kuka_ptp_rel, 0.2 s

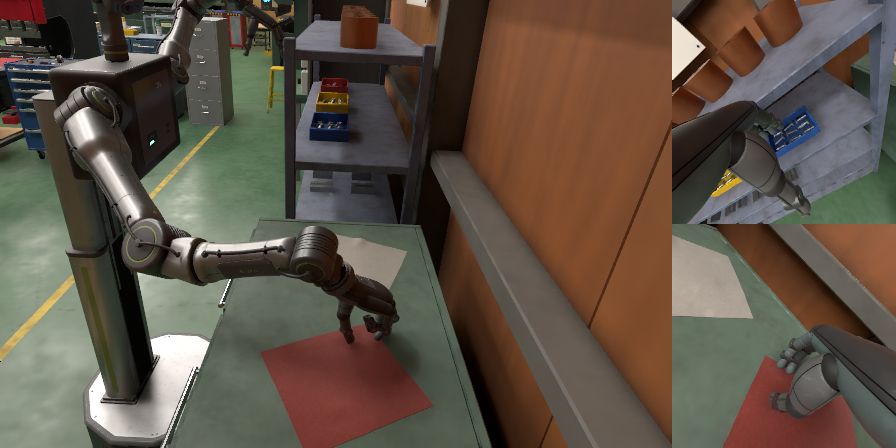R joints 41 50 57 63 -75 -35, 751 -601 1098, 1 0 -100, 93 36 1, 39, tips 17 27 148, 28 84 149, 7 84 149, -12 48 79, -26 47 71. L joints 42 117 130 111 -78 48, 399 407 1498, 0 0 -100, -100 0 0, 114, tips 18 13 147, 25 -124 148, 5 -125 149, -15 -125 145, -33 -123 122. Torso joints 896. Camera 681 -1287 1707, 0 88 -47, 100 2 5

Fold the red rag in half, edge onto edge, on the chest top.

R: PTP_REL {A1 -0.47, A2 -0.49, A3 1.66, A4 -2.56, A5 0.96, A6 5.16}
L: PTP_REL {A1 -0.10, A2 0.15, A3 0.01, A4 0.06, A5 0.17, A6 -0.04}
